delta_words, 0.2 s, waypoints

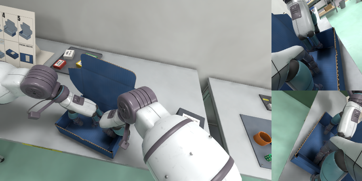R 5 551 251, 32 95 -1, -86 29 41, 30, tips 22 32 152, 30 83 154, 6 83 154. L -137 575 309, 0 100 0, -100 0 -9, 34, tips 21 -31 153, 30 -86 155, 6 -85 155. Base. Camera 599, 9 74 67, 99 -13 0

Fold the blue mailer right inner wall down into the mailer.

R right 2 down 1 away 1 tipaway 0 close 5t500501500i500496499m500498500 L down 12 tipaway 0 close 1t501499500i500499501m500499499 B500500500
